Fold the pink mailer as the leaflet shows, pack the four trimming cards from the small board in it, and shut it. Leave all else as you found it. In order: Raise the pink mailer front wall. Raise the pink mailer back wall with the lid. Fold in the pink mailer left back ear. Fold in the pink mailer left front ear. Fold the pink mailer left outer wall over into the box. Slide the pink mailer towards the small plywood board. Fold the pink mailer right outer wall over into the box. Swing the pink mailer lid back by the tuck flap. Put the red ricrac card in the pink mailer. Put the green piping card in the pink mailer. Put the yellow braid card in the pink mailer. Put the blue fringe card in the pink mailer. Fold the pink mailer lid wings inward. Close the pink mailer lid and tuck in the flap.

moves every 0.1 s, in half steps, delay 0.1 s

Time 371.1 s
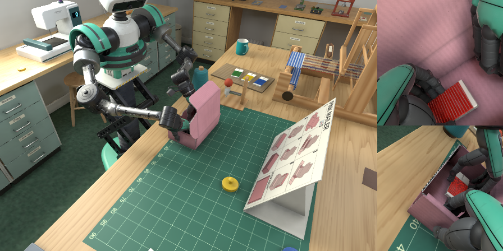C540 R493677440500600501544500590003t516550622i522568625m504568625r488566621l472588610e411636450 L513678468498600494415502553045t516484624i521424625m504424625r488425622l473427609e500644569

hold
L500500500t499485497i500509499r500503499
L500504500
L500508500
L498508500
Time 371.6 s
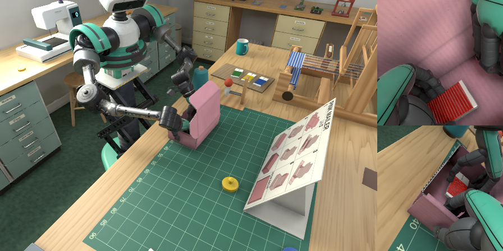C540 R493677440500600501544500590003t516550622i522568625m504568625r488566621l472588610e411636450 L513679468498600494415502553045t516484624i521424625m504424625r488425621l473427609e500644569

L498506500
L500504500
L500504502
L500506502
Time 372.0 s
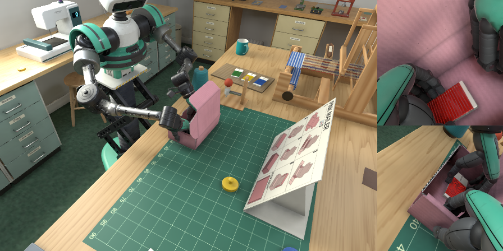C540 R493677440500600501544500590003t516550622i522568625m504568625r488566621l472588610e411636450 L513680468498600494415502553045t515484624i521424625m504424625r488425621l473427609e500645569

L500500500
L500498500t499485498r500502500
hold
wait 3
Lt499487498i500507499m500503500
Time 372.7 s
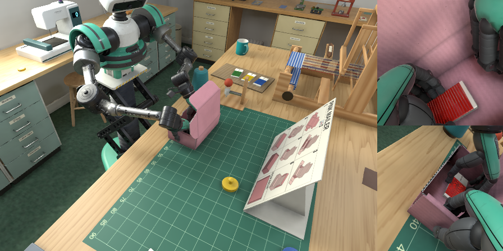C540 R493677440500600501544500590003t516550622i522568625m504568625r488566621l472588610e411636450 L513680468498600494415502553045t515484624i521424625m504424625r488425622l473427609e500645569

L500496502t500494500i500503500m500501500r500501500
L498478502t500501500i500499500m500499500r500499500
L496458502t500501500i500499500l500499500
L492430503t500501500i500498500m500498500r500498500l500497500
L485414507502502500500t500502500i500498500m500498500r500497500l500496500
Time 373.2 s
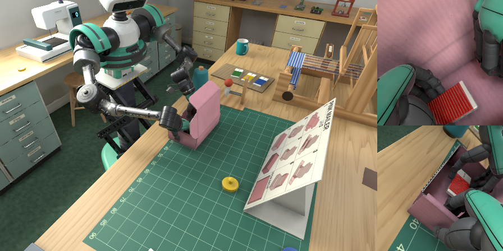C540 R493677440500600501544500590003t516550622i522568625m504568625r488566621l472588610e411636450 L512675469498600494415502553049t515486624i521423625m504423625r488424622l473427609e501644569

L474408522500502498500t500504500i500495500m500495500r500495500l500494500
L468418543500500496500t500505500i500494500m500494500r500493500l500489500
L478430566495498492500t500503500e534488541
L491442581493500487500e552474563
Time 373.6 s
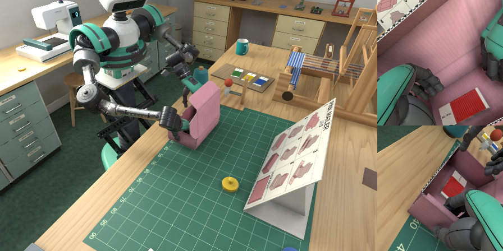C540 R493677440500600501544500590003t516550622i522568625m504568625r488566621l472588610e411636450 L507657474500600493415504553058t515490624i521417625m504417625r488417622l473417609e503639570

L512452591493500487500l500498500e562458583
L527458592495500488500
L537462591495500490500e538480589
L540466591495500492500
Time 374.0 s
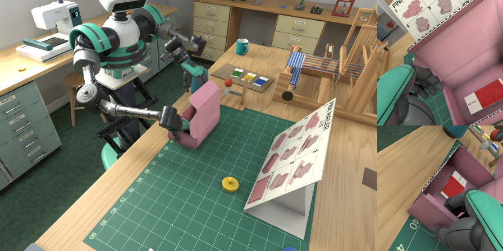C540 R493677440500600501544500590003t516550623i522568625m504568625r488566621l472588610e411636450 L510648492509599487416515553060t515491624i521416625m504416625r488416622l473413609e514634584

L548468588495500492500
L554470585497500492500
L565472576497500492500e511488593
L573472568497500492500
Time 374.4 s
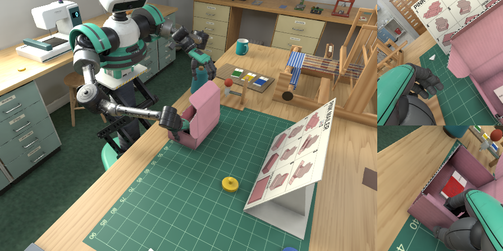C540 R493677440500600501544500590003t516550623i522568625m504568625r488566621l472588610e411636450 L521641509515597483417522552060t515491624i521416625m504416625r488416622l473413609e518633603

L578476561495500494500
Rt503535476r501493498 L578480561497500494500
L578486567498500496500
L573492572
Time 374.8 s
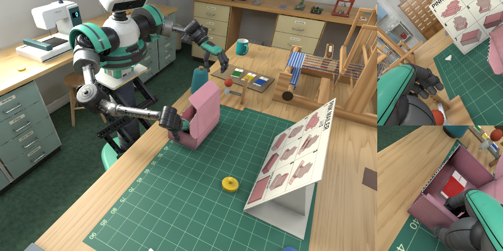C540 R493677440500600501544500590003t516550622i522568625m504568625r488566621l472588610e411636451 L536637521519596481419526552060t515491624i521416625m504416625r488416622l473413609e519630619

L567498576
L565498578
L564500580
L560502583
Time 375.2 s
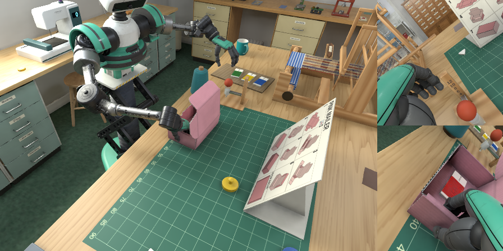C540 R493677440500600501544500590003t516550622i522568625m504568625r488565621l472588610e411636450 L551636536519596481419527552060t515491624i521416625m504416625r488416622l473413609e515629636

L556502585
L552500588
L548504590502498502500
L542510590503496506500
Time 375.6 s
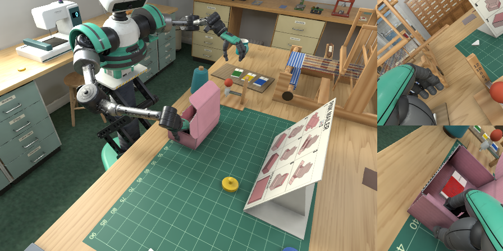C540 R493677440500600501544500590003t516550622i522568625m504567625r488565621l472588610e411636451 L562637553519596481419527552060t515491624i521416625m504416625r488416622l473413609e508624651

L540524591507494511500
L536536587510492517500
L534548583512490521500
L534554581510488519500
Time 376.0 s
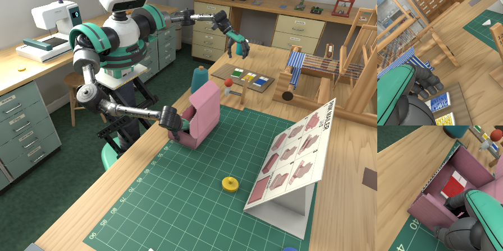C540 R493677440500600501544500590003t516550622i522568625m504567625r488565621l472588610e411636451 L570642571511598486414517549060t515491624i521416625m504416625r488416622l473413609e501619661

L531556579509490515500
L529560578507492513500
L529564572505494510500
L528572564505494508500
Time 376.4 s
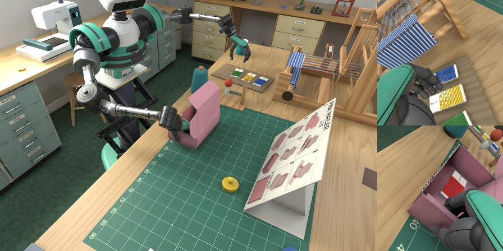C540 R493677440500600501544500590003t516550622i522568625m504568625r488565621l472588610e411636450 L576654587501600492410504544060t515491624i521416625m504416625r488416622l473413609e497616665

L518584545
L508592525502498502500
L503580510
L500558502
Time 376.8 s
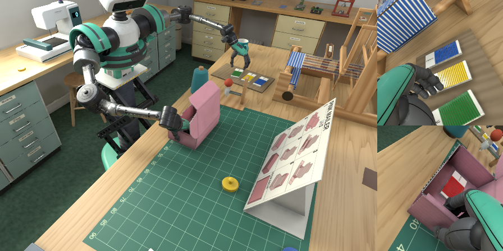C540 R493677440500600501544500590003t516550622i522568625m504568625r488565621l472588610e411636450 L579671596498600494409501542060t515491624i521416625m504416625r488416622l473413609e495616666

L500530500
hold
L500500500
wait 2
L500500500
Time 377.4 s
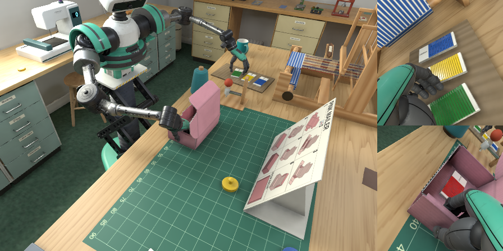C540 R493677440500600501544500590003t516550622i522568625m504568625r488565621l472588610e411636451 L579677596499600494409501542060t515491624i521416625m504416625r488416622l473413609e496618666

Rt504535476 L500504500
L500506500
L500506500
L500504500
L500504500
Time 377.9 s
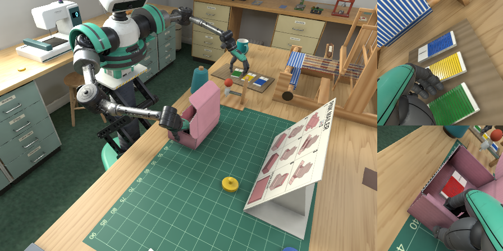C540 R493677440500600501544500590003t516550623i522568625m504567625r488565621l472588610e411636451 L579678595499600494409501542060t515491624i521416625m504416625r488416622l473413609e496618666

hold
L498504500
hold
L498504500
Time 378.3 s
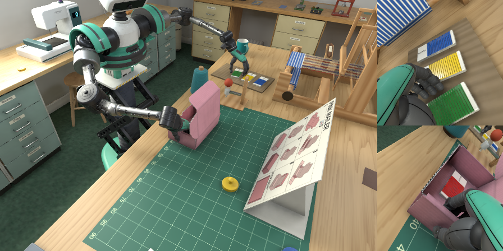C540 R493677440500600501544500590003t516550623i522568625m504567625r488565621l472588610e411636451 L579679595499600494409501542060t515491624i521416625m504416625r488416622l473413609e496618665

L500504500
L500500500
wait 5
Lt500498500i500502500m500501500r500502500l500502500
Lt500495500i500505500m500505500r500505500l500505500
Lt500495500l500505500
